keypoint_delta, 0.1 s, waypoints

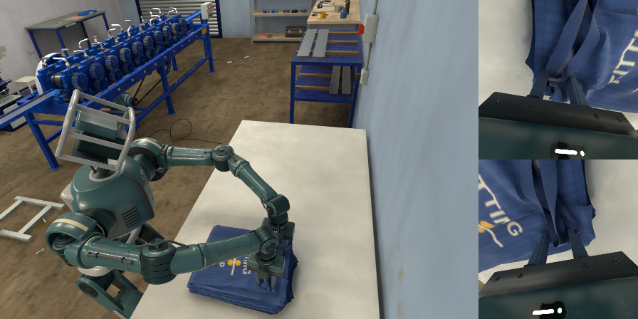R 25 920 594, -1 100 1, 95 1 -31, 38. L 79 931 740, 0 100 0, -95 0 31, 38. Base. Camera 1817, -4 58 81, 100 7 0

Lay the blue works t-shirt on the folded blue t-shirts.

R505500499508500498495500502 L504500499510499497491499503 B500500500
